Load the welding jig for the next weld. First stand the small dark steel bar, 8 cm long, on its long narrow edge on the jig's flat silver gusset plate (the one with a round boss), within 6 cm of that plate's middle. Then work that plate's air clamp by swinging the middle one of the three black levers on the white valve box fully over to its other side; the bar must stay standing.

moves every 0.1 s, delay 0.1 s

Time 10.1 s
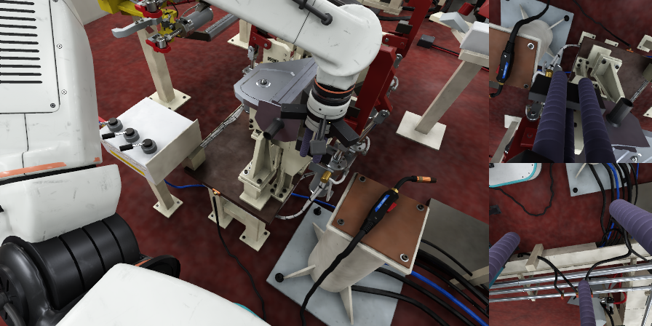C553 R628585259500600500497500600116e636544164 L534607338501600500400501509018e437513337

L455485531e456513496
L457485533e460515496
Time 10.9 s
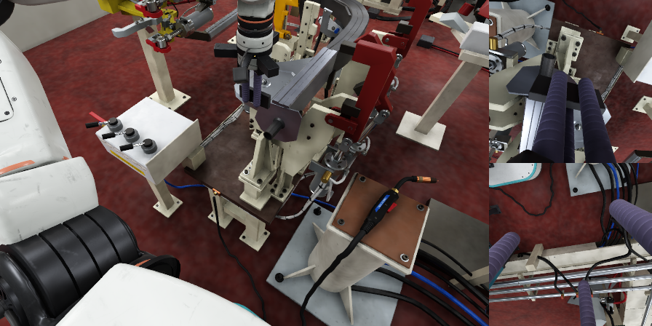C553 R628584259500600500497500600116e636544164 L507598373500600499400500509018e417523337

L510499553e531502516
L516500552e537504518
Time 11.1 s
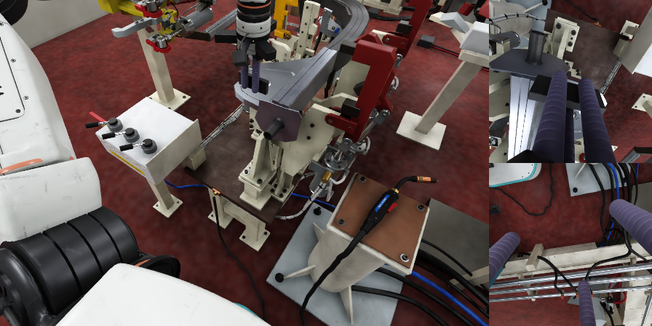C553 R628584259500600500497500600116e636544164 L508597384500600499400500509018e424524340

L519502551e541505518
L520503549e544508518
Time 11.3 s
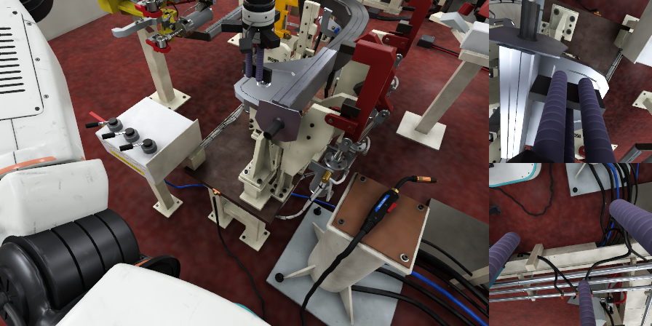C553 R628584259500600500497500600116e636544164 L512598396499600499400499509018e432524344

L520504547e544512516
L518510542
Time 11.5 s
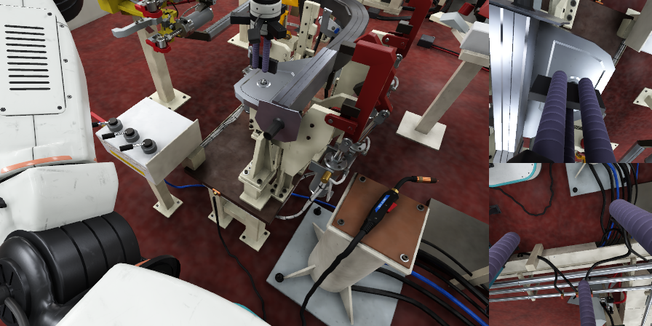C553 R628585259500600500497500600116e636544163 L517599406499600499400499509018e442527347

L516518535
L511524525
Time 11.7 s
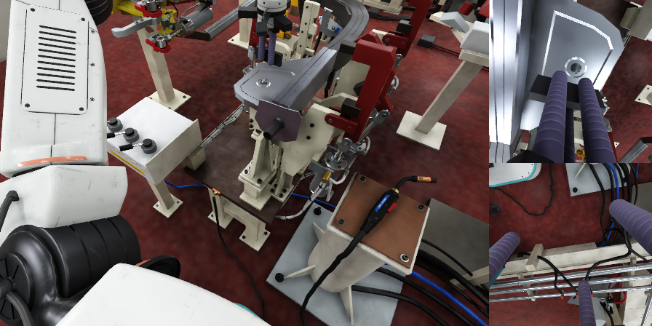C553 R628584259500600500497500600116e635544163 L520602415499600499400499509018e450530350

L507527517
L504525510
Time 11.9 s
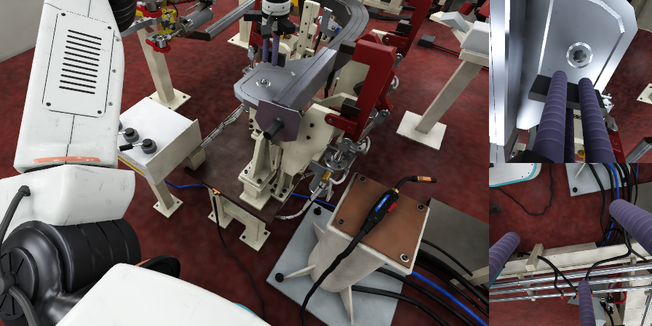C553 R628584259500600500497500600116e635544163 L523607420499600499400499509018e454533351

L503521505e507515506
L501512502
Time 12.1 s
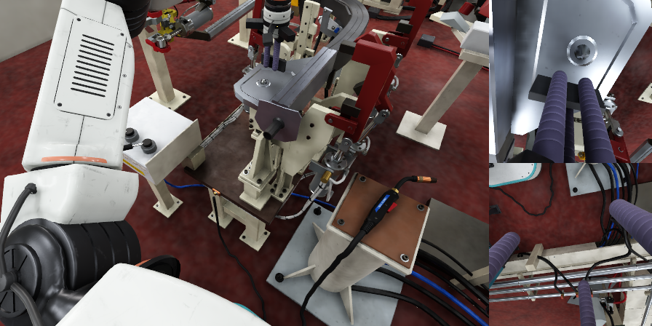C553 R628584259500600500497500600116e635544163 L524613421499600500400499509018e455536352

L499504500
hold
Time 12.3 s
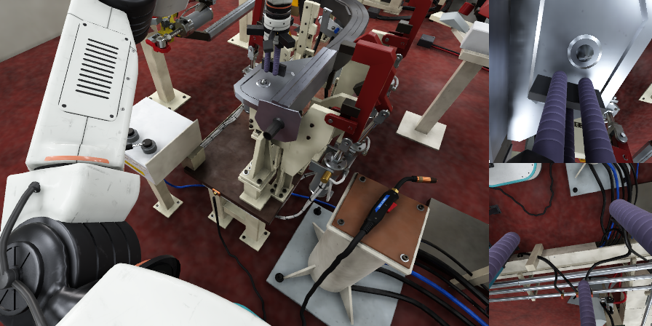C553 R628584259500600500497500600116e636544163 L524616422500600500400500509018e455537353

hold
R499499499
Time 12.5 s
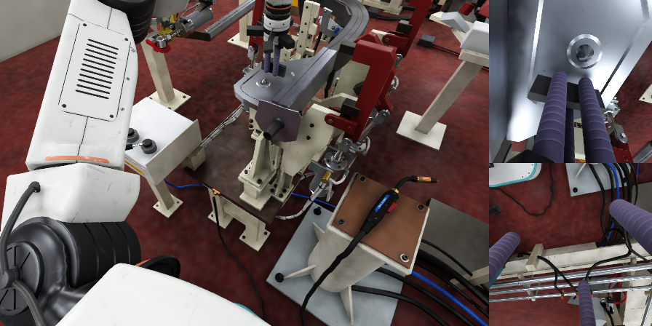C553 R628585259500600500497500600116e636544163 L524616422500600500400500509018e455537353

hold
L500499499
L500499498
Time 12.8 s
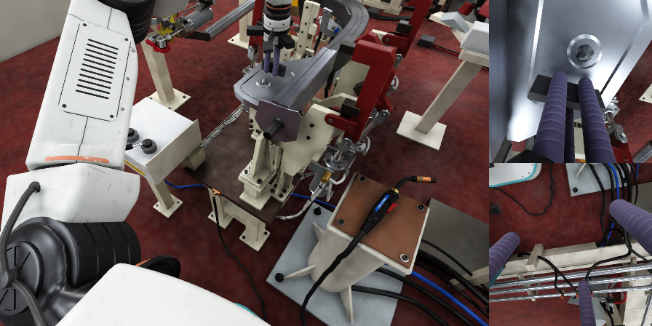C553 R628585259500600500497500600116e636544163 L524616422500600500400500509018e455537353

hold
hold
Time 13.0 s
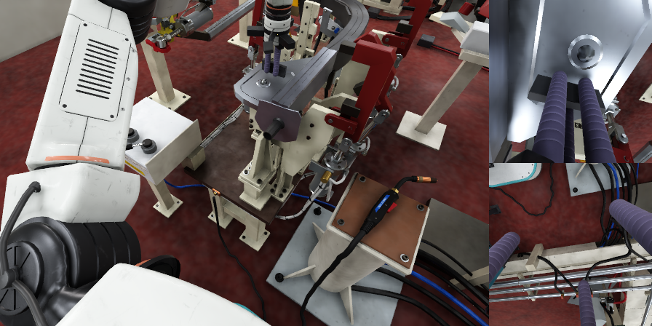C553 R628585259500600500497500600116e636544163 L524616422500600500400500509018e455537353

hold
L499500500
L499502501
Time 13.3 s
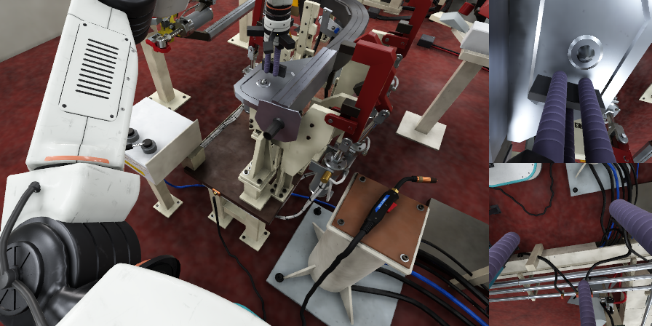C553 R628584259500600500497500600116e636544163 L524616422500600500400500509018e455537353

L499503501
L499503501
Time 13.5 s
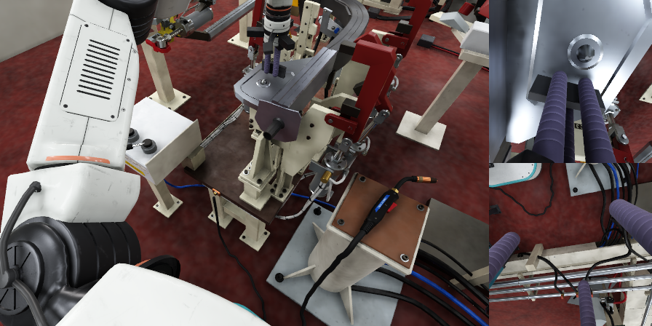C553 R628585259500600500497500600116e636544163 L524617422500600500400500509018e455538353

L499503500
L499502499
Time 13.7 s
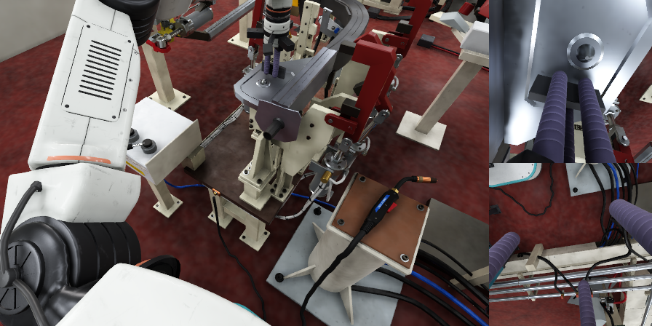C553 R628585259500600500497500600116e635544163 L524618423500600500400500509018e455538353

L499501499
L499501499
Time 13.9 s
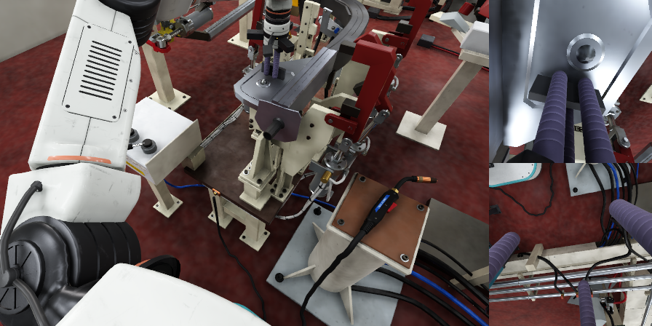C553 R628584259500600500497500600116e636544163 L524619423500600500400500509018e455539353

L499502499
L500502499
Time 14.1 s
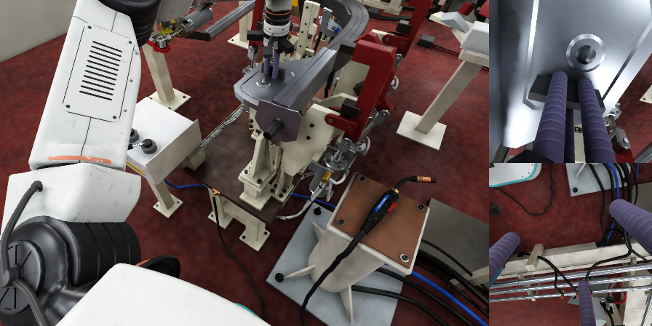C553 R628584259500600500497500600116e636544163 L524619423500600500400500509018e455539353

L499502499
L499504499
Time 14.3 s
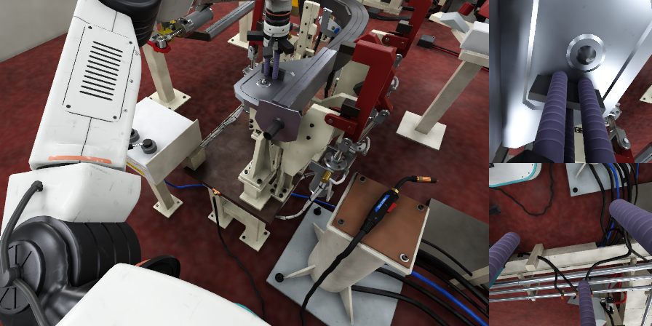C553 R628585259500600500497500600116e636544164 L524619423500600500400500509018e456539354

L499505499
L499499499
hold
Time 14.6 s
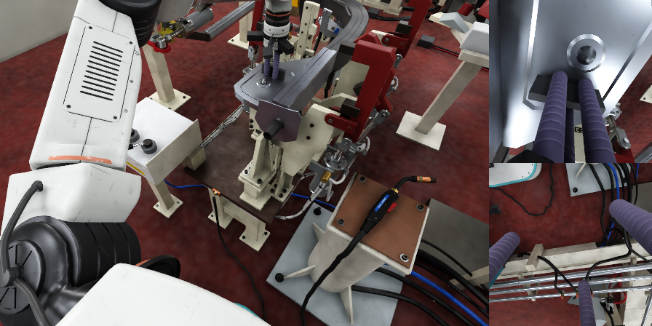C553 R628585259500600500497500600116e636544164 L524619423500600500400500509018e456539354

hold
hold
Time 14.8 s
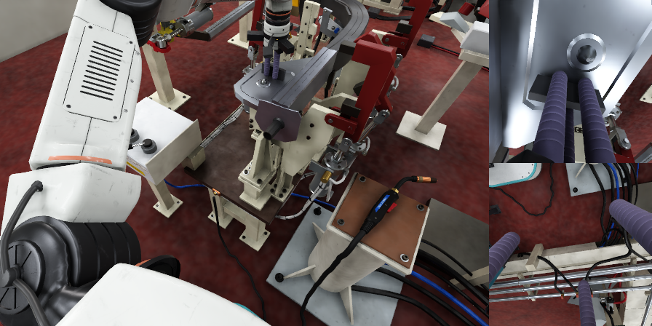C553 R628585259500600500497500600116e636544163 L524619423500600500400500509018e456539353

hold
L499499499
L499500499500500500524
hold
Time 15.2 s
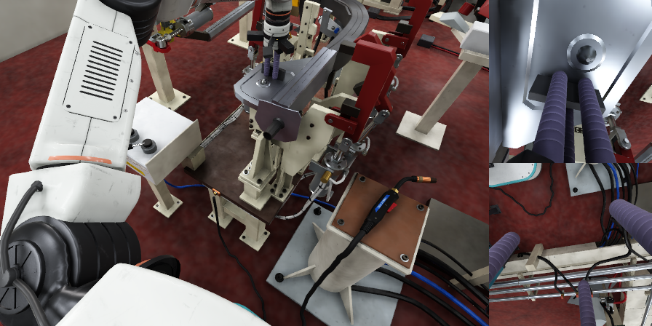C553 R628584259500600500497500600116e636544163 L524619423500600500400500509018e456539353

hold
hold
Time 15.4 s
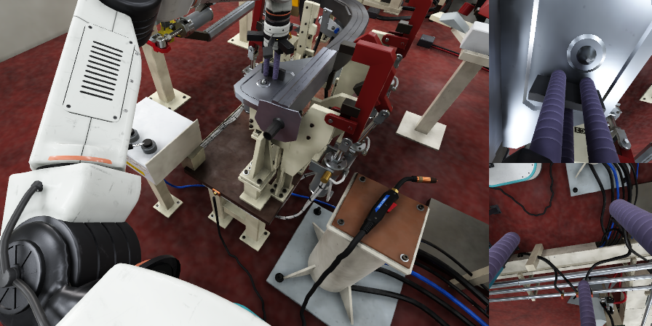C553 R628585259500600500497500600116e636544163 L524620423500600500400500509042e456539354

hold
hold
L499493498
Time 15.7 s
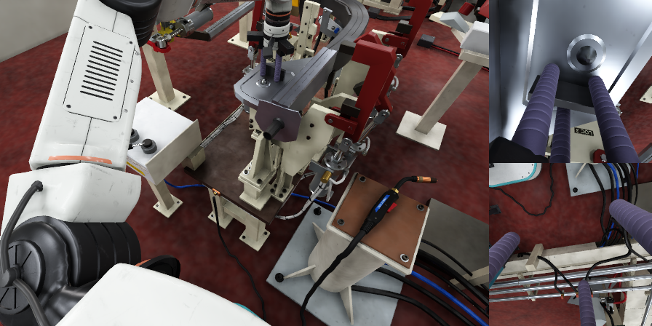C553 R628585259500600500497500600116e636544163 L524620423500600500400500509042e456539353

L499480498
L497467498
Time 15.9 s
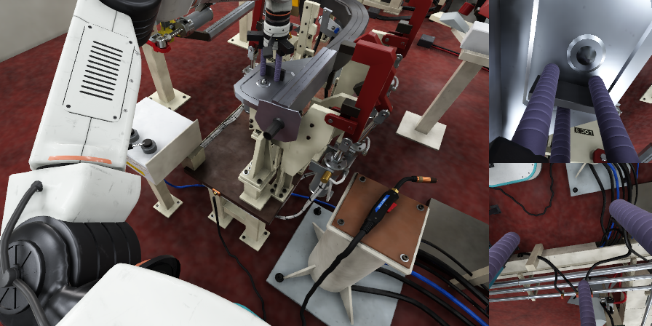C553 R628585259500600500497500600116e636544163 L524618422500600500400500509042e455537353

L495459498
L489460498e496489495
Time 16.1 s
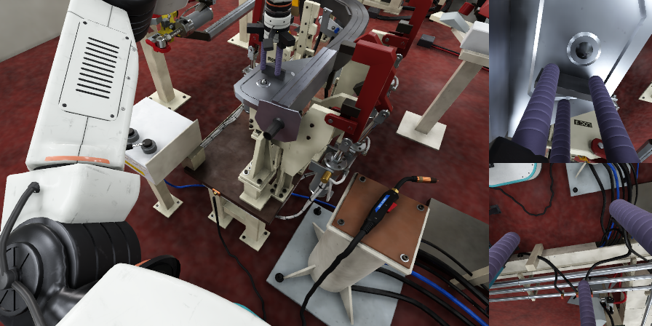C553 R628585259500600500497500600116e635544163 L524610422500600500400500509042e455533351

L478468497e485492496
L465480496
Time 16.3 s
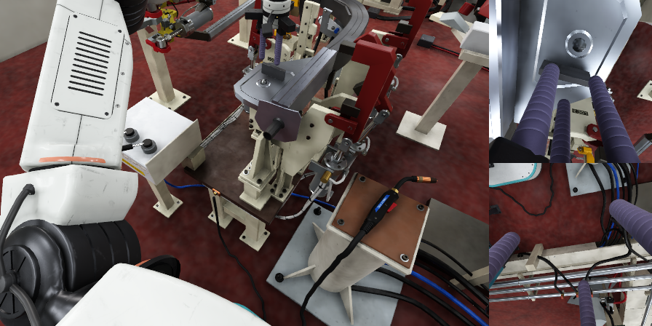C553 R628585259500600500497500600116e635544164 L521601422500600501400500509042e451531350

L453491495501500501500
L445499494
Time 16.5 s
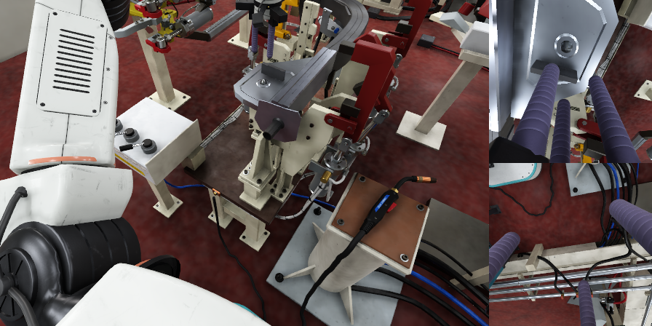C553 R628585259500600500497500600116e635544163 L512598421500600501400500509042e441529348

L444504494501500501500e454506492
L444508495501500502470e456511492
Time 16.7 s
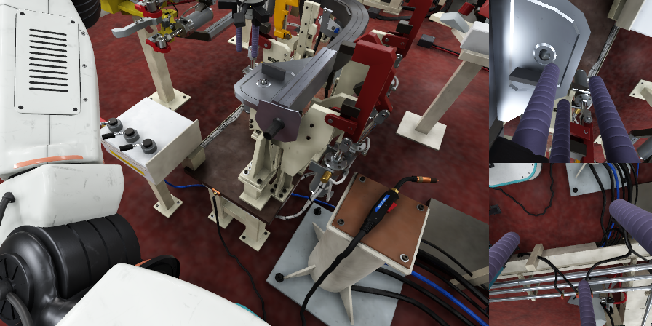C553 R628585259500600500497500600116e636544163 L500598420499600502400499509042e430530346

L445511495e458514491
L446513495501500502500e460516489
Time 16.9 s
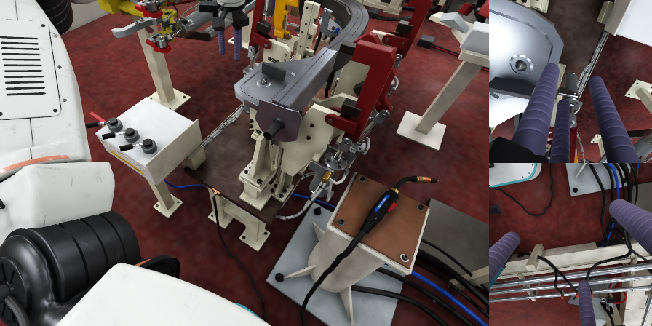C553 R628585259500600500497500600116e636544163 L488601419498600503400498509031e420533344

L446516495e461519488
L447518494e463523488
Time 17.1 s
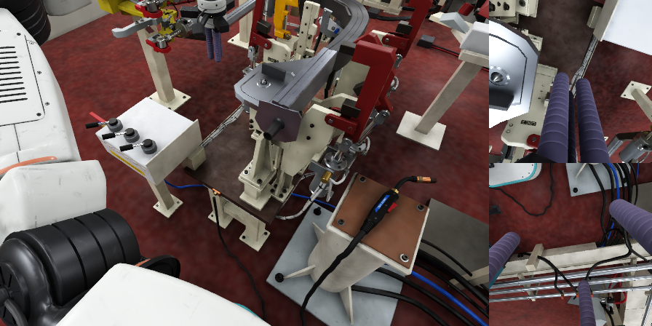C553 R628585259500600500497500600116e636544163 L477604418497600504400497509012e411537341

L447520495501500502500e465526487
L448520495e467529486
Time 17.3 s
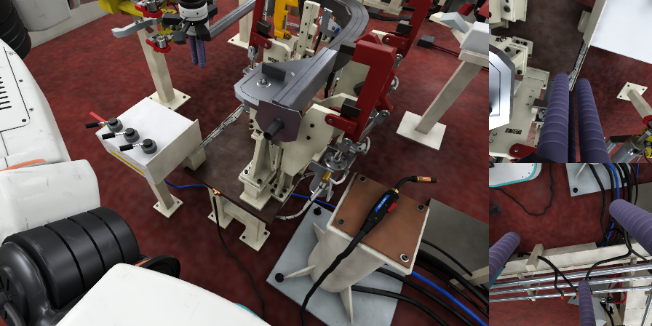C553 R628584259500600500497500600116e636544164 L465608418497600505400497509012e402544338

L448519495501500502500e469531485
L448519495e471536484
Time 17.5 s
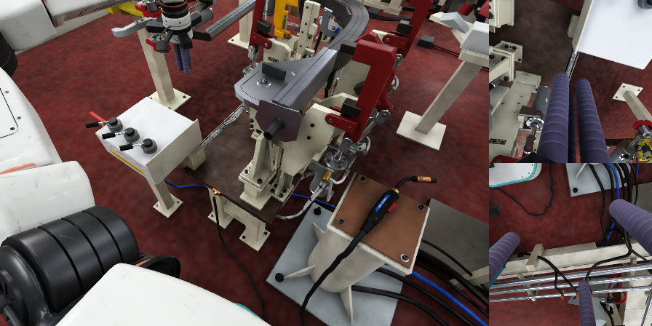C553 R628584259500600500497500600116e636544164 L454612417496600506401496509012e394551334

L448520495501500502500
L448520495
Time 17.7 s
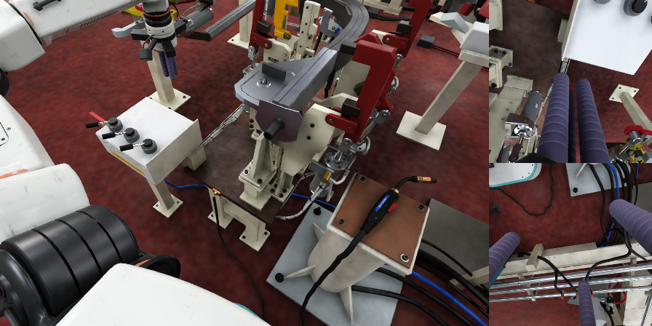C553 R628584259500600500497500600116e636544164 L443617416496600507401495509012e388561330

L448519495501499502500
L447519495501499502500e485541482
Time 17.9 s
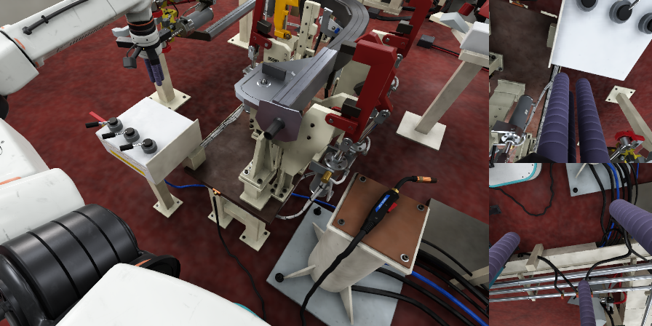C553 R628584259500600500497500600116e636544164 L431622415495600507401494509012e384573325

L447519495501500502500e488533481
L443521494501500503500e489532479
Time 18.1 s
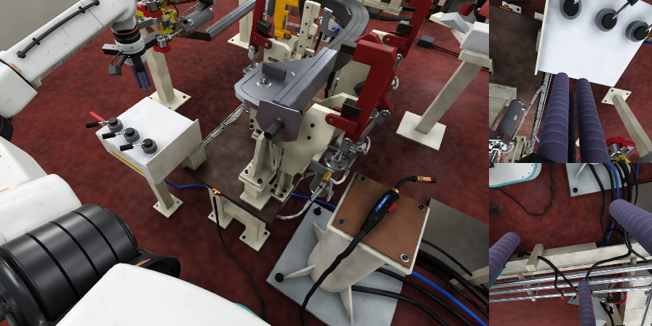C553 R628584259500600500497500600116e636544164 L421626415494599508401494509012e381580321

L445521494502500502500
L449521496502500502500
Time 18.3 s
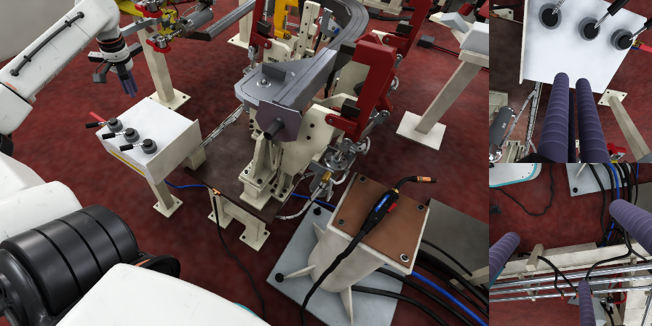C553 R628584259500600500497500600116e636544164 L408631414493599509401492509012e379589316

L453524496
L457526497501499502500
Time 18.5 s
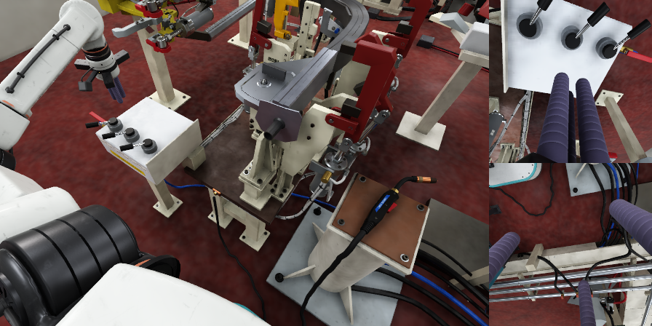C553 R628584259500600500497500600116e636544164 L398636413493599510401492509012e378594312

L463528497e500518490
L469527497
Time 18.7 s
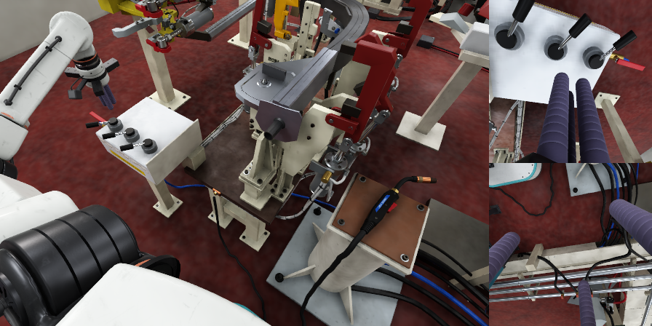C553 R628584259500600500497500600116e636544164 L389643413492599510401491508012e378598310

L477523498e499506494
L484516499e497498496
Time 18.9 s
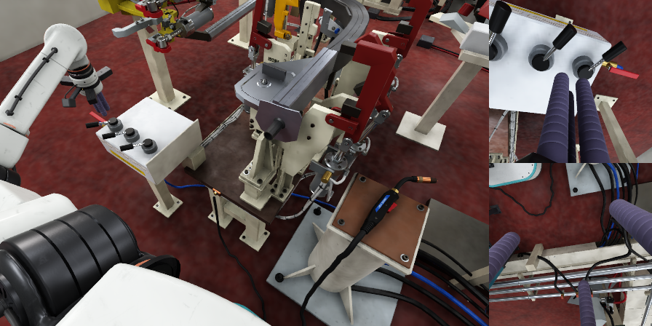C553 R628584259500600500497500600116e636544164 L383649412492599510401491508012e378600308

L493507498e497495498
Le499498500
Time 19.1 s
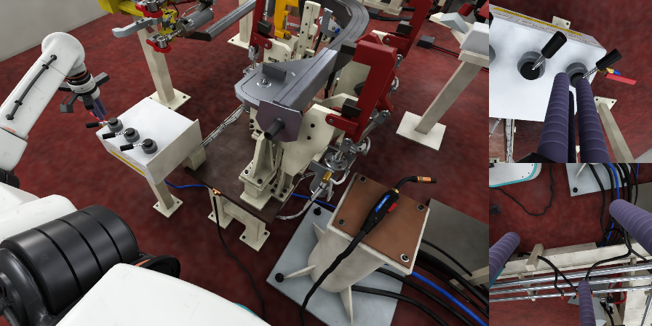C553 R628584259500600500497500600116e636544164 L380652412491599510401490508012e377599308

L501497499
hold
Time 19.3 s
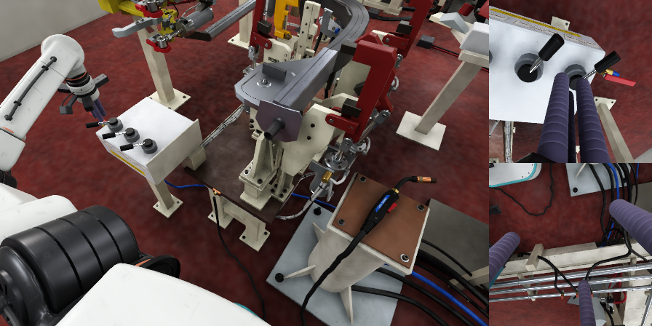C553 R628584259500600500497500600116e636544164 L380652412491599511401490508012e377599308

hold
hold
hold
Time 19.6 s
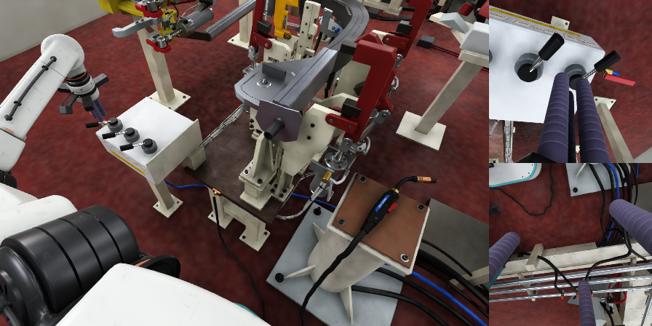C553 R628584259500600500497500600116e636544164 L380652412491599511401490508012e377599308

L501498499
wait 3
L498509499
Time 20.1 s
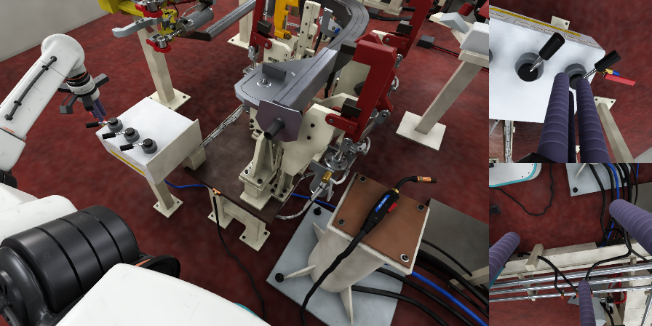C553 R628584259500600500497500600116e636544164 L380652412491599511401490508012e377599308

L496520500
L495528501e503507501
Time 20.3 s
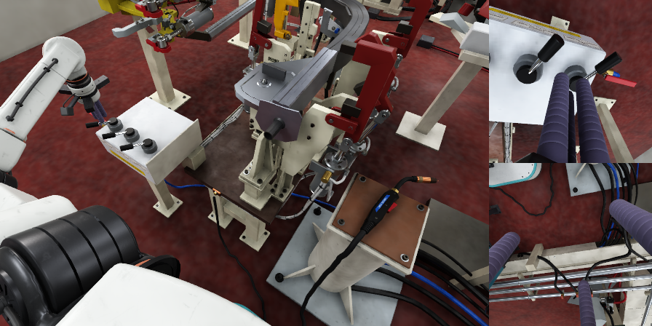C553 R628584259500600500497500600116e636544164 L379657412491599511401490508012e377599308

L496529501e504509501
L499525498e503508499
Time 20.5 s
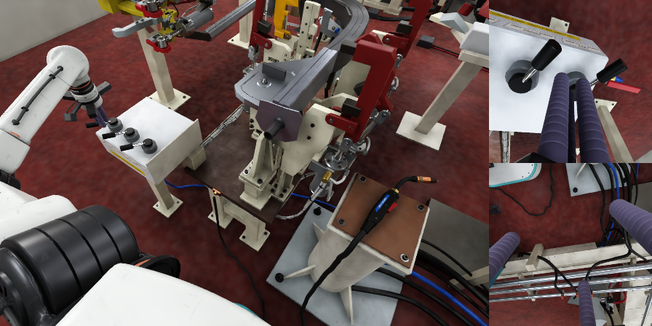C553 R628584259500600500497500600116e636544164 L378664413491599510401490508012e378601308

L502517494e501508496
L505508489
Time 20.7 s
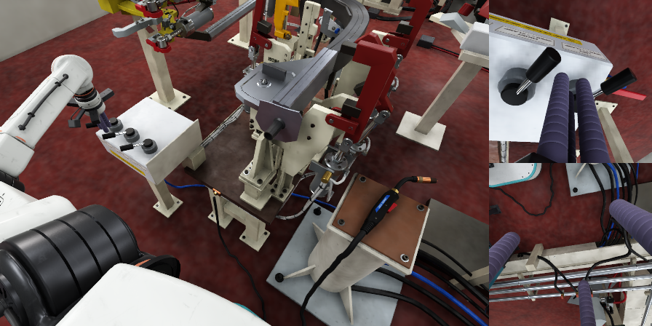C553 R628585259500600500497500600116e636544164 L378668412491599510401490508012e378603307

L506502484
L508500482
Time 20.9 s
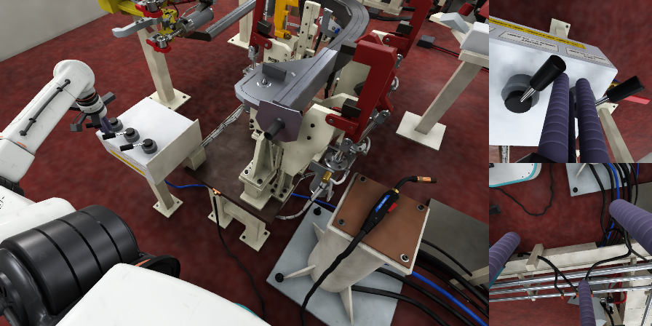C553 R628585259500600500497500600116e636544164 L380669409491599511401490508012e377605304

L510500482
L512499484e498506489
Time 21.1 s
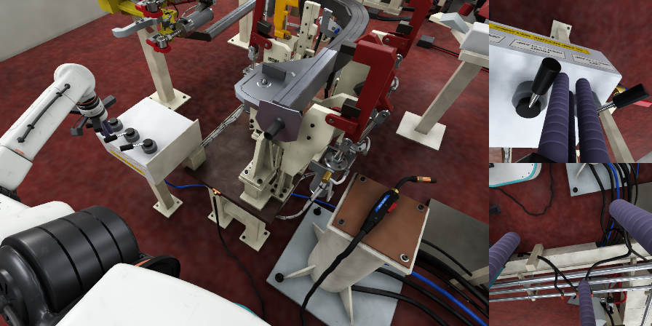C553 R628584259500600500497500600116e636544164 L382669405491599511401490508012e376606300

L513499486e499506491
L513499489e499503494
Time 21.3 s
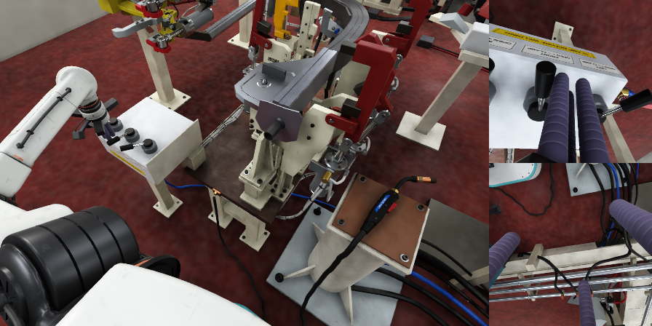C553 R628585260500600500497500600116e636544164 L384669402491599511401490508012e376608298

L512499492e499501497
L510499494e500500499
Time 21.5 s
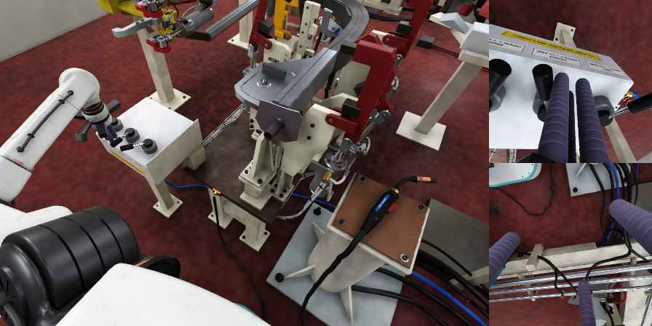C553 R628584260500600500497500600116e636544164 L387669401491599511401490508012e376608297

L509500494e500500499
hold
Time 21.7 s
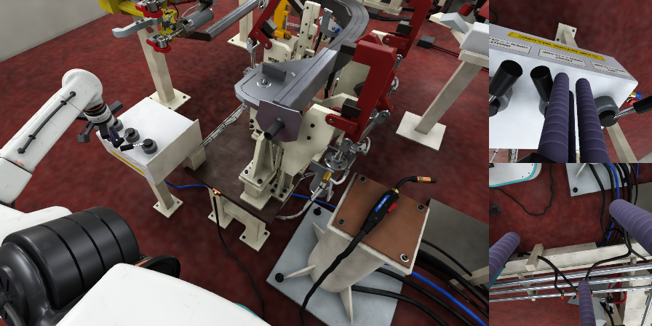C553 R628585260500600500497500600116e636544164 L389669400491599511401490508011e376609296

hold
L502499498
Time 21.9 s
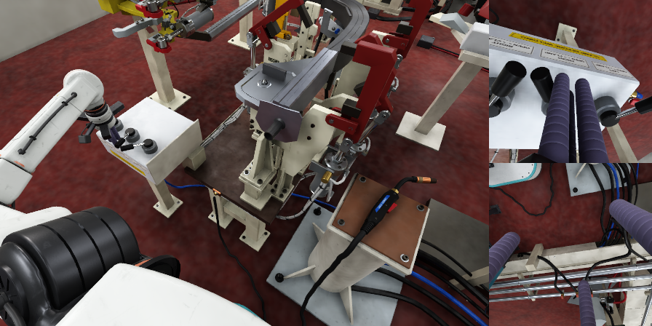C553 R628585259500600500497500600116e637544164 L389669400491599511401490508011e376608296

hold
hold
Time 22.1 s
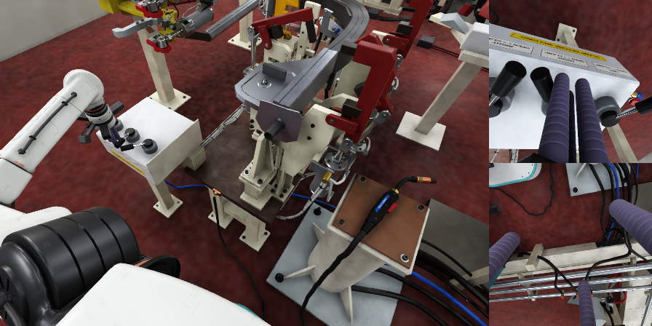C553 R629585259500600500497500600116e637544164 L389669400491599511401490508011e376608296

L498489498
L495477497500501500540
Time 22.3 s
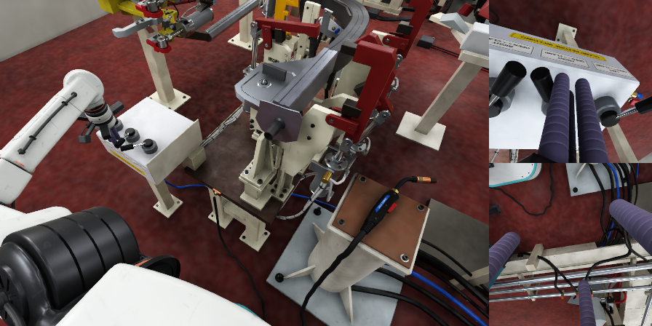C553 R629585259500600500497500600116e637544164 L389668399491599511401490508012e376608296

L497463496500500500540e496491501
L501455493500500500540e496490501
